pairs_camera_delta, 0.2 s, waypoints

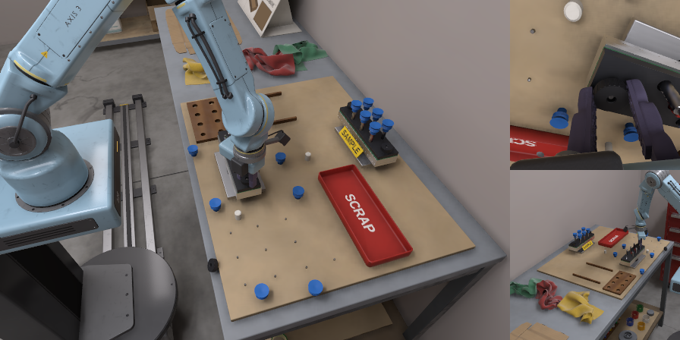R -9 25 788, 2 68 73, -75 -47 47, 26. Base. Camera 683, -2 -68 -73

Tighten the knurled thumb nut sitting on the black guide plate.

position x=-1 y=+0 z=+0 rotation rx=+0.0 ry=+0.9 rz=+1.0 grip=-9 | base forward=+0 left=+0 turn_left=+0.0
